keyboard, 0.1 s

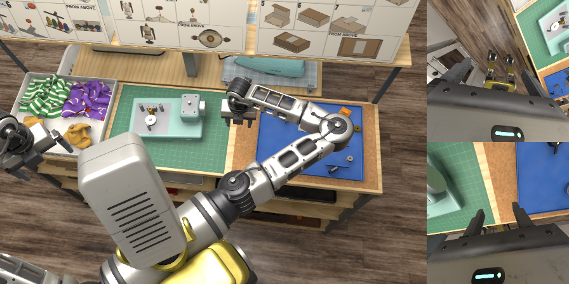R 14 1100 559, 0 100 0, 99 0 -10, 61. L -469 814 321, 0 100 0, 80 0 60, 110. Base. Camera 1236, -6 91 41, 100 7 0

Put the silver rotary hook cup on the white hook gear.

R> d26 f7 s5
